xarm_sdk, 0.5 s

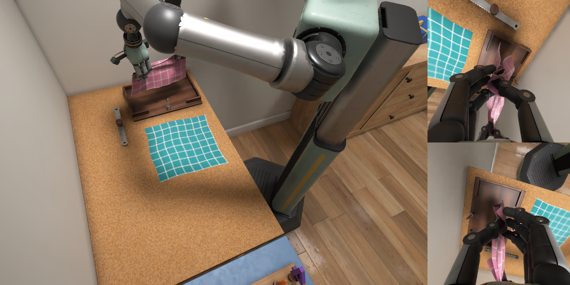R 570 -66 235, -4 -10 -99, -89 46 -1, 0, tips 0 3 143, 23 16 145, 0 19 147, -23 11 145. L 659 107 237, 12 -14 -98, 88 -45 17, 0, tips 0 -4 141, 23 -13 145, 0 -21 146, -23 -5 145. Base. Camera 160 787 903, 14 -57 -81, -94 -33 7
right.set_servo_cartesian([570.3, -65.8, 235.1, -179.6, -6.3, -117.2])
right.set_gripper_position(0)
right.move_thumb(0.0, 2.6, 142.8)
right.move_index(23.0, 15.9, 145.2)
right.move_middle(0.0, 19.1, 146.5)
right.move_ring(-23.0, 10.9, 144.8)
left.set_servo_cartesian([659.4, 107.0, 237.2, 170.3, 4.1, 62.3])
left.set_gripper_position(0)
left.move_thumb(0.0, -3.5, 141.2)
left.move_index(23.0, -13.4, 144.8)
left.move_middle(0.0, -20.8, 146.1)
left.move_ring(-23.0, -5.4, 144.7)
base.move(0.0, 0.0, 0.0)

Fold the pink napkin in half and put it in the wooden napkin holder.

right.set_servo_cartesian([593.9, -102.2, 235.2, -178.1, -5.6, -132.0])
right.move_thumb(0.0, 8.4, 139.0)
right.move_index(23.0, 16.4, 145.1)
right.move_middle(0.0, 11.3, 144.4)
right.move_ring(-23.0, 10.4, 144.7)
left.set_servo_cartesian([724.5, 42.8, 238.2, 163.6, 0.6, 48.2])
left.move_thumb(0.0, -6.6, 139.4)
left.move_index(23.0, -13.1, 144.7)
left.move_middle(0.0, -17.0, 145.1)
left.move_ring(-23.0, -4.3, 144.5)
base.move(0.0, -0.1, 0.0)
